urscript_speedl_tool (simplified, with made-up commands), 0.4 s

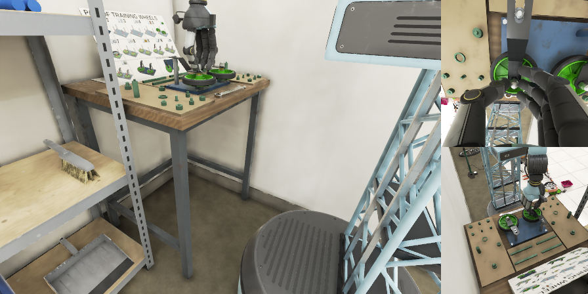R -74 109 813, 0 100 0, 51 0 86, 15, tips 0 -20 176, 30 16 178, 0 17 179, -30 16 178. Base. Camera 1012, 2 49 87, 100 -3 0

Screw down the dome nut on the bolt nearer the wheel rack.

speedl(in_tool([0.000, 0.000, 0.000, 0.00, 0.00, 0.00]), a=5)
rq_move(229)
set_thumb([0.000, -0.009, 0.001])
set_index([0.000, -0.014, 0.000])
set_middle([0.000, 0.006, -0.001])
set_ring([0.000, -0.017, 0.000])
set_base([0.000, 0.000, 0.000])
